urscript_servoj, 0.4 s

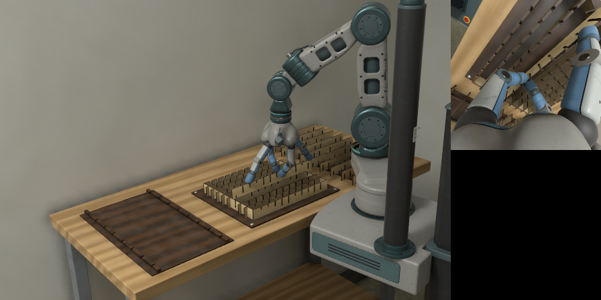R joints 50 -76 -4 138 2 45 35, 402 -18 71, 4 -1 -100, 98 -17 4, 0, tips 0 -7 156, 116 0 145, 0 8 157, -118 0 143. Torso joints 581. Base. Camera -581 1227 776, 64 -67 -37, -73 -68 -4
servoj([0.8649, -1.3350, -0.0730, 2.4022, 0.0359, 0.7792, 0.6135])
rq_move(255)
set_thumb([0.000, -0.007, 0.156])
set_index([0.116, 0.000, 0.145])
set_middle([0.000, 0.008, 0.157])
set_ring([-0.118, 0.000, 0.143])
set_torso([0.581])
set_base([0.000, 0.000, 0.0000])

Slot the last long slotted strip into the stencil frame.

servoj([0.8631, -1.3333, -0.0672, 2.4043, 0.0362, 0.7722, 0.6141])
set_thumb([0.000, 0.020, 0.134])
set_index([0.110, 0.000, 0.149])
set_middle([0.000, -0.032, 0.119])
set_ring([-0.111, 0.000, 0.148])
set_base([0.000, 0.000, -0.0003])
